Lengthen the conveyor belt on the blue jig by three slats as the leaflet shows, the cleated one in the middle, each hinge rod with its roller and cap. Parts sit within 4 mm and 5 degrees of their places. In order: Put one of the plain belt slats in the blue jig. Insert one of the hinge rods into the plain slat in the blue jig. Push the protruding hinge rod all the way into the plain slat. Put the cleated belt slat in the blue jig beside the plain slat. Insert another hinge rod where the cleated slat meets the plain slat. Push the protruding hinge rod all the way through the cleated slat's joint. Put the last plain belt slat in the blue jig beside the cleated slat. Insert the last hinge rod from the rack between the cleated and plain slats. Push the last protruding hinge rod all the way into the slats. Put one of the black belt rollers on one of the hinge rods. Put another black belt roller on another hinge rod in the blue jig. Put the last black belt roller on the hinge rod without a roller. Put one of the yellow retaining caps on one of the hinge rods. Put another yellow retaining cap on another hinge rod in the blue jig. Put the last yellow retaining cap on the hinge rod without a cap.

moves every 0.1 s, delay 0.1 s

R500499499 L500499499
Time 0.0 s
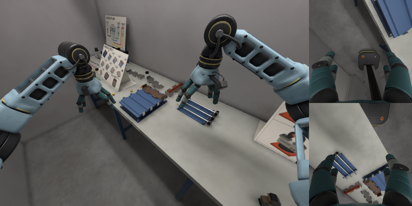C541 R539567330502600499401502484112t519434631i519566631m481566631r481434631e599546295 L436587340502600498599498517112t519566631i519434631m481434631r481566631e402560279

R500498499 L500498499
R500493499e499494501 L500493499e501494501
R500487498e499487501 L500487498e501487500
R500479498e499479501 L500479498e500479500
R500472498e499473501 L500472498e501473501
R500465499e497469502 L499465498e502468502
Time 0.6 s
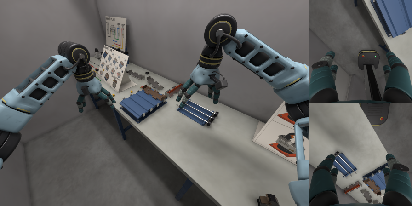C541 R539567330502600499401502483112t519434631i519566631m481566631r481434631e599545295 L436587339502600498599498517112t519566631i519434631m481434631r481566631e402559279

R500463499e497467502 L499463499e502466502
R499465499e498468502 L500465499e502467501
R499466498e498468501 L500466499e502467501
R499469498e499470501 L500469499e501470501
R500470499e499470501 L500470498e501470501
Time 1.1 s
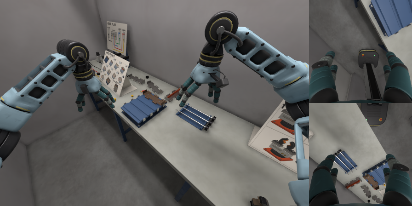C541 R539565330502600499401502484112t519434631i519566631m481566631r481434631e598544295 L436585340502600498599498517112t519566631i519434631m481434631r481566631e402558279

R500469499e499470501 L500469498e501469501
R500469499e499469501 L500469498e501469501
R500468498e499469501 L500468499e501468501
R500468498e499469501 L500468499e501469501
R500469498e499470501 L500469499e501469501
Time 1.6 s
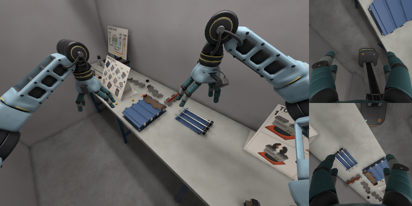C541 R539565330502600499401502484112t519434631i519566631m481566631r481434631e598544295 L436585339502600498599498517112t519566631i519434631m481434631r481566631e402558279

R500470499e499470501 L500470498e501470501
R500471499e499470501 L500471498e501470500
R500473499e500470500 L500473498e500471500
R500478498e501475500 L500478499e500475500
R499485498e500482500 L499485499
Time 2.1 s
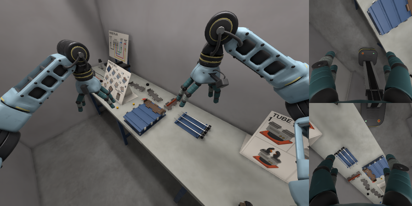C541 R539566330502600499401502484112t519434631i519566631m481566631r481434631e598545295 L437586339502600498599498517112t519566631i519434631m481434631r481566631e402558279

hold
hold
R500498499
L500499498
hold
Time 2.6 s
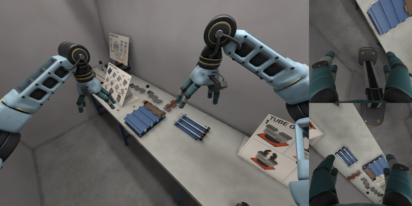C541 R539567330502600499401502484112t519434631i519566631m481566631r481434631e599546295 L436587340502600498599498517112t519566631i519434631m481434631r481566631e402560279

hold
hold
B501501499
L500499499 B505505495
B510509489
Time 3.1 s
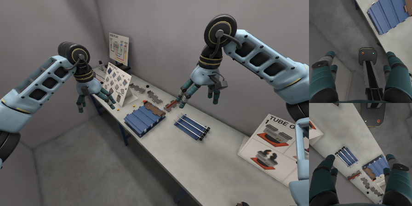C541 R539567330502600499401502484112t519434631i519566631m481566631r481434631e598546296 L436587340502600498599498517112t519566631i519434631m481434631r481566631e401560280

B515514483
B520519478
B526524473
B531527468
B535531463
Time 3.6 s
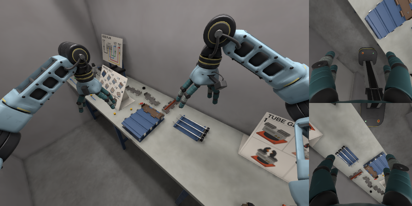C541 R538567330502600499401502484112t519434631i519566631m481566631r481434631e598546296 L436587340502600498599498517112t519566631i519434631m481434631r481566631e402560280

B539535458
B543538454
B546541450
B550543447
B553546445
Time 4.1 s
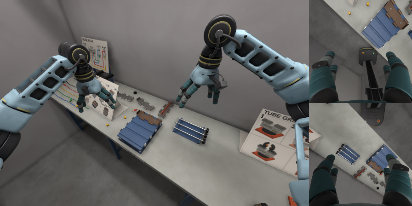C541 R539567330502600499401502484112t519434631i519566631m481566631r481434631e598546296 L436587340502600498599498517112t519566631i519434631m481434631r481566631e402560280

B555547443
B556549440
B558550439
B559551438
B559550438
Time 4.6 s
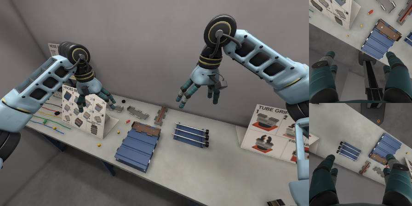C541 R539567330502600499401502484112t519434631i519566631m481566631r481434631e599546296 L436587340503600498599498517112t519566631i519434631m481434631r481566631e402560280

B559550438
B558550440
B556549441
B554547442
B552545444
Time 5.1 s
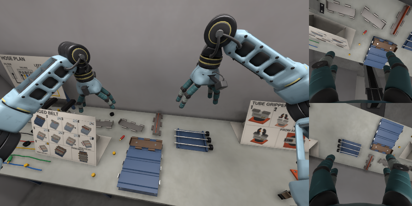C541 R539567330502600499401502484112t519434631i519566631m481566631r481434631e599546295 L437587339503600498599498517112t519566631i519434631m481434631r481566631e402560279

B550543448
B547540452
B543537455
B538534459
B534531463
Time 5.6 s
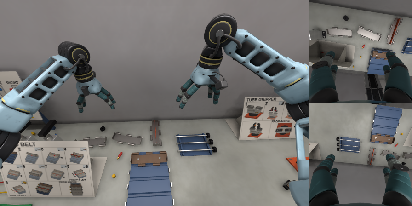C541 R539567330502600499401502484112t519434631i519566631m481566631r481434631e599546294 L437587339503600498599498517112t519566631i519434631m481434631r481566631e402560278

B529527468
B525523473
B520518479
B515514484
B509509490
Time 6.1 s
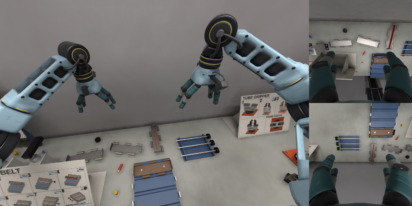C541 R539567330502600499401502484112t519434631i519566631m481566631r481434631e600546294 L437587339503600498599498517112t519566631i519434631m481434631r481566631e402560279

hold
hold
hold
hold
hold
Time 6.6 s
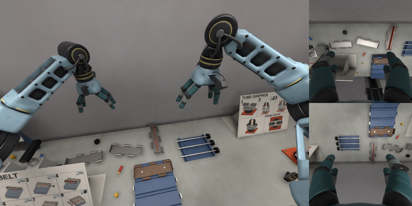C541 R539567330502600499401502484112t519434631i519566631m481566631r481434631e598546296 L436587339502600498599498517112t519566631i519434631m481434631r481566631e401560280

hold
hold
hold
hold
hold
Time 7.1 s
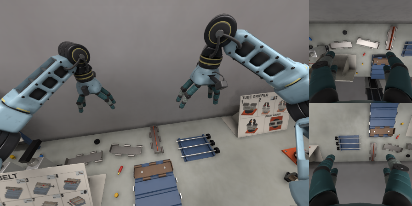C541 R539567330502600499401502484112t519434631i519566631m481566631r481434631e599546295 L436587339502600498599498517112t519566631i519434631m481434631r481566631e402560279

hold
hold
hold
Le497492498
Le495484498
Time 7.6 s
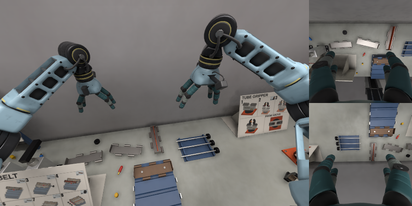C541 R539567330502600499401502484112t519434631i519566631m481566631r481434631e599546295 L437587339502600498599498517112t519566631i519434631m481434631r481566631e402560279

Re499501501 Le493476495
Le493474494
Le495475495
hold
hold
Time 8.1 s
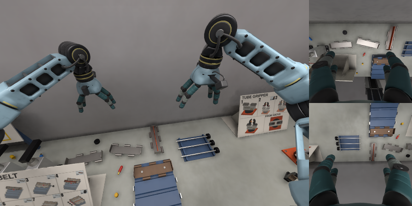C541 R539567330502600499401502484112t519434631i519566631m481566631r481434631e599546295 L437587339502600498599498517112t519566631i519434631m481434631r481566631e399551277

hold
hold
hold
R492510498500490500500t500507500i500493500m500493500r500507500e498496501 L499513497500501500500t500493500i500507500m500507500r500493500
R484523498500479500500t500512500i500488500m500488500r500512500e498496501 L498529495500503500500t500488500i500512500m500512500r500488500
R472541499500462500500t500511500i500489500m500489500r500511500e492499506 L495555494500505500500t500488500i500512500m500512500r500488500
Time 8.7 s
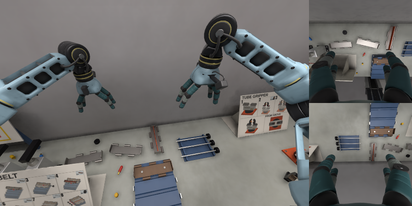C541 R538568330502600499402502480107t519439631i519562632m481562632r481438632e598545295 L436588339502600498599498516108t519562631i519438631m481438631r481562631e398551276

R463556499500448500500t500511499i500489499m500489499r500511499e487509511 L493574494500507500500t500489500i500511500m500511500r500489500
R456566500500438500500t500511500i500489500m500489500r500511500 L491588493500507500500t500489500i500511500m500511500r500489500
R452572501500434501500t500511500i500489500m500489500r500511500 L490594492500508499500t500489500i500511500m500511500r500489500
R451574501501432501500t500512500i500488500m500488500r500512500 L491597490501508499500t500489500i500511500m500511500r500489500
R451574500501431501500t500512500i500489500m500489500r500511500 L492597490501508499500t500489500i500511500m500511500r500489500
